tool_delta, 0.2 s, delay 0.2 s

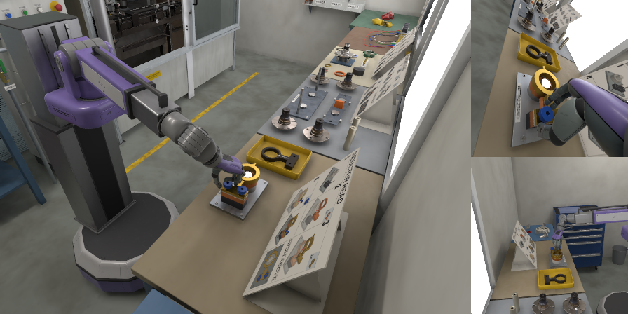R 1 641 670, -1 100 -2, 90 2 44, 37, tips 15 21 122, 24 74 123, 6 73 123, -8 31 78, -18 32 70. Camera 1594, 3 62 78, 100 -4 0

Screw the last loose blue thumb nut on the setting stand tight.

R500501500498500388501t500500500i500500500m500501500r500500499l500500500
